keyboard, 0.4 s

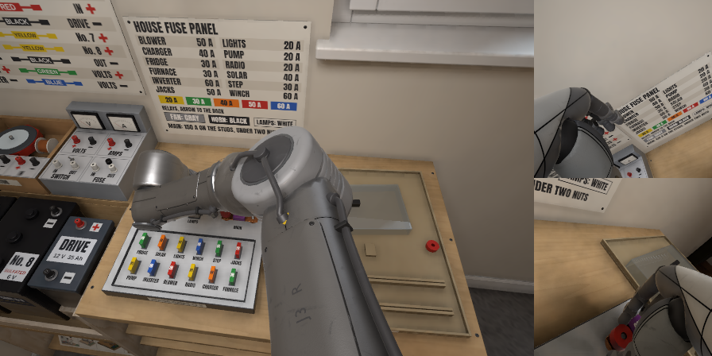R -127 646 452, -1 100 1, 92 1 39, 18, tips 15 27 134, 18 75 134, 7 48 68, -11 47 60. L -249 92 438, 0 100 0, -2 0 -100, 104, tips 9 10 133, 25 -112 135, 7 -113 135, -11 -113 131. Base. Camera 711, -2 76 65, 100 3 0

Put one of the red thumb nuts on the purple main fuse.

R> r1 z3
